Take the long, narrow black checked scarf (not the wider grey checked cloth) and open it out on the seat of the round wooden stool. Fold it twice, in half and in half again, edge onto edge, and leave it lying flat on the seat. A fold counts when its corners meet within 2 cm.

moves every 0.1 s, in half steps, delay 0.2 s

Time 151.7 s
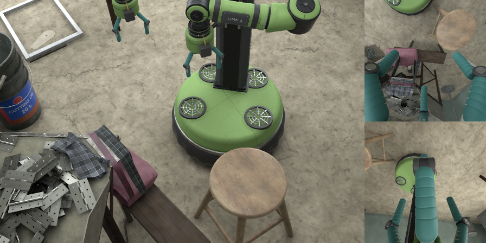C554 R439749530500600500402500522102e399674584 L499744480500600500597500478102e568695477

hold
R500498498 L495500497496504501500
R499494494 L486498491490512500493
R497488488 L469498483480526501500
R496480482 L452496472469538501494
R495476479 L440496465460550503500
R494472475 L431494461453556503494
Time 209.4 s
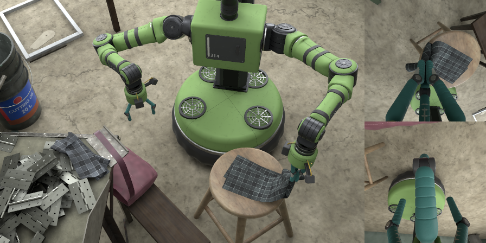C554 R435839510500600500402500522102e400802568 L574818418490598483415483450003e616769486

hold
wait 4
R514498489498500499500
R527498475496500499492e503506470
R549496455491500498500e509510444
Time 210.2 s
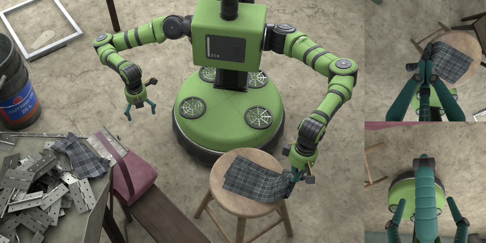C554 R435839510500600500402500522102e400802568 L574819418491598483415483450003e616769486

R566494441489500496490e513506427
R583492427486500495500e520504411
R592492419484500494493e526496403
R595490416484500494500e536500399
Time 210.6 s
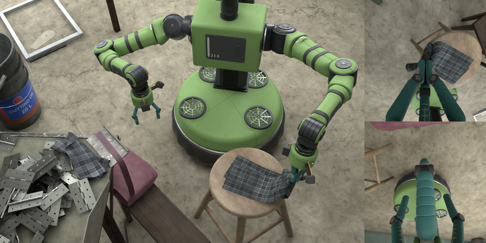C554 R445839501502600494402503522088e402804556 L574819418491598483415483450003e616769486

R597490413482500494494e546508399
R598490413482500494500e553512401
R598490413482500494493e552498407
R599490415484500494500e553492413
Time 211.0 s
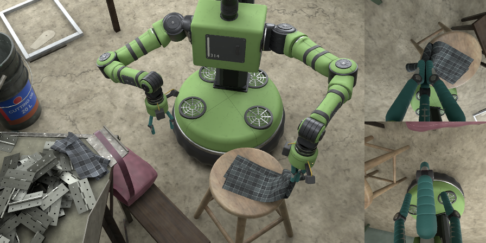C554 R461837486505599485403508522074e409805539 L574818418491598483415483450003e616769486

R597490415484500494494
R597490413482500494500
R597490413482500494494
R598490413482500494500
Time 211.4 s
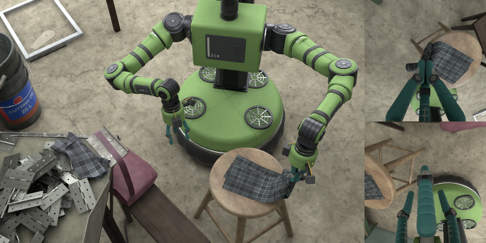C554 R478835472508597476403513521061e420804524 L574819418491598483415483450003e616769486

R597490413482500494493
R595494414482500494500
R593498414484500494495
R587508418486500495500
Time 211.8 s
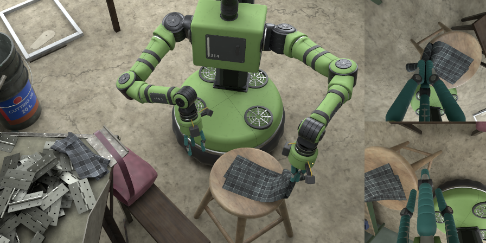C554 R495834457511594467404518519048e433804512 L574819418491598483415483450003e616769486

R580520421489500496495
R568534424
R561546428496500499495
R556550431
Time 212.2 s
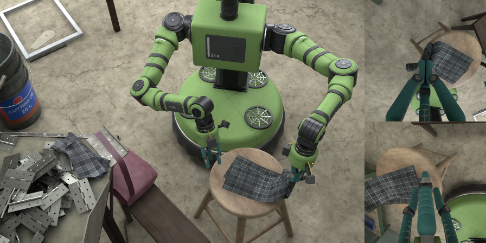C554 R509836443513591461404522518037e447804505 L574819418491598483415483450003e616769486

R551550438
R539542450
R528532462
R515518478
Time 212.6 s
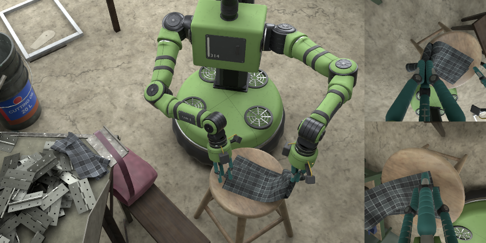C554 R518844433513591461404521518032e460805502 L574819418491598483415483450003e616769486

R506510490
hold
hold
hold
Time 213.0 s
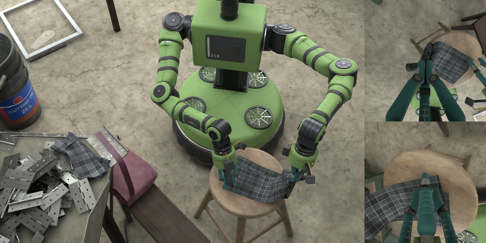C554 R520846430513591460404522518032e463806501 L574819418491598483415483450003e616769486

hold
R500506500
R500514500
R499522502e495506503
R499524502500498498500
R495518505
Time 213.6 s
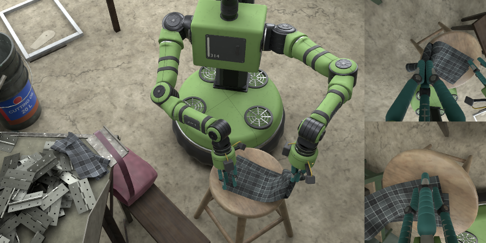C554 R520848430513591460404522518032e463807502 L574819418491598483415483450003e616769486

R491512506
R484510510
R477508514
R473506515
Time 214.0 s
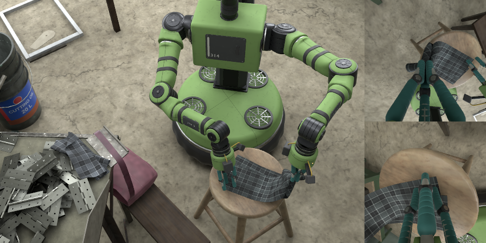C554 R519850431515590460404523517031e461808502 L574818418491598483415483450003e616769486

R473504517
R477504514
R480504511
R487504507
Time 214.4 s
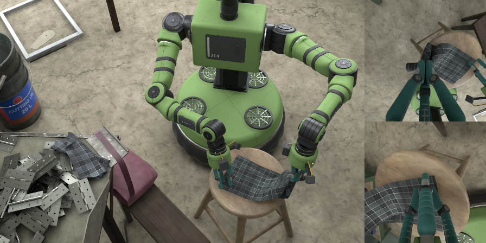C554 R515850433515590460404523517030e456809504 L574819418491598483415483450003e616769486

R493502504500500502497
hold
hold
R500502500
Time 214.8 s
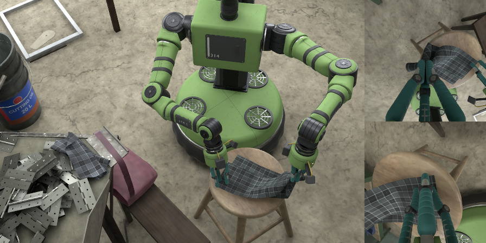C554 R513851434514590460404523517027e454809504 L574819418491598483415483450003e616769486

hold
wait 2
R503504503
R506504507500502500500
R509506512
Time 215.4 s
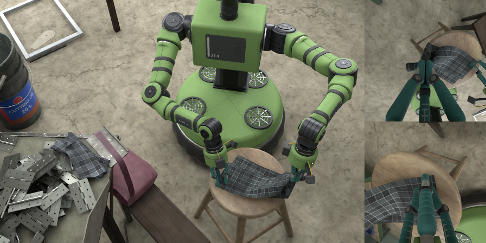C554 R513851434514591460404522517028e454809504 L574818418491598483415483450003e616769486

R512504518
R516504523
R514502525502500500500
R514502525
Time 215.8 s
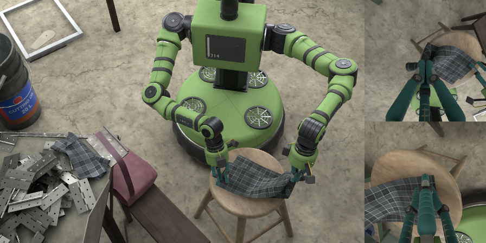C554 R515851436513590459404522518027e454810505 L574819418491598483415483450003e616769486

R514502525
R514502525
R514502525
R513502521
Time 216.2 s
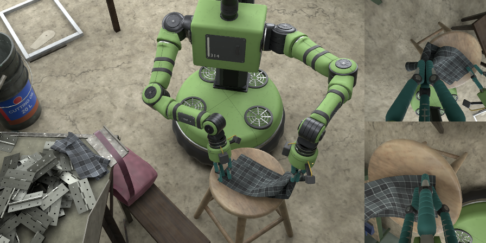C554 R517851441514591460404522518027e454811505 L574819418491598483415483450003e616769486

R510502516
hold
R503502505
hold
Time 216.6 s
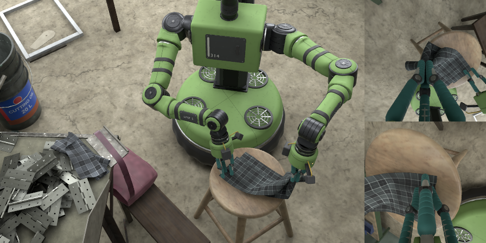C554 R519851444514591460404522518027e454812505 L574819418491598483415483450003e616769486

hold
R500502500
hold
hold
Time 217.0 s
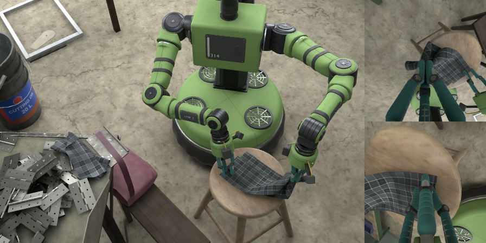C554 R519851444514591460404522518027e454812505 L574819418491598483415483450003e616769486

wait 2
R496502501
R493502504e488496503
R487502507
R484502510500498500500
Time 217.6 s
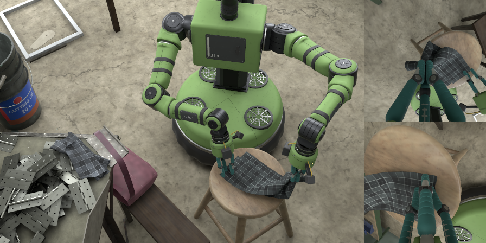C554 R519851445514591460404522518027e454812506 L574819418491598483415483450003e616769486

R486502510
R490502511
R498502511
R508500515
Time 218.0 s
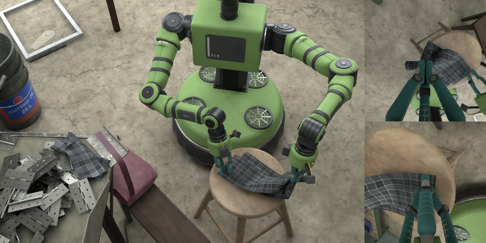C554 R517851446514591460404522517027e451812507 L574819418491598483415483450003e616769486

R514500515
R516502517
R516502515
R513502513
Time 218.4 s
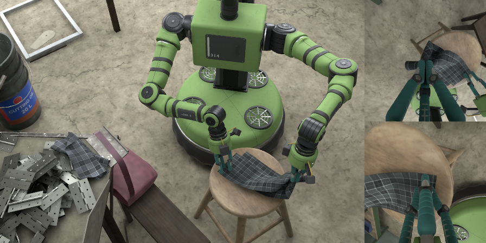C554 R518851449514591460404522517027e451813507 L574819418491598483415483450003e616769486

hold
hold
hold
hold
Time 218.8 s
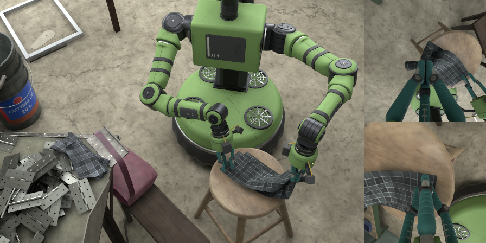C554 R520851450514591460404522517027e452813507 L574819418491598483415483450003e616769486

R505502503
R508502506
R513502511
R514502515
R516502515
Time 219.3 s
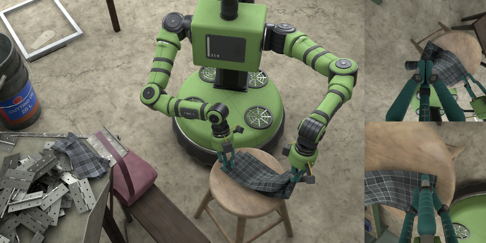C554 R521851451514591460404522517027e452813507 L574819418491598483415483450003e616769486

R517502512500502500500
R515502505
R516502498
R513502493
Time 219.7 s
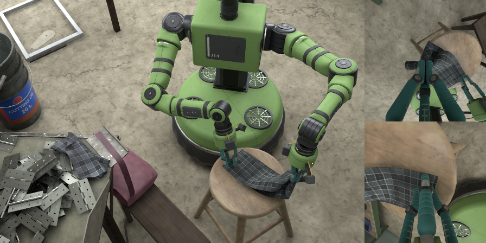C554 R524851454514591460404522517027e454814506 L574818418491598483415483450003e616769486

R510502491
R507502494
hold
hold
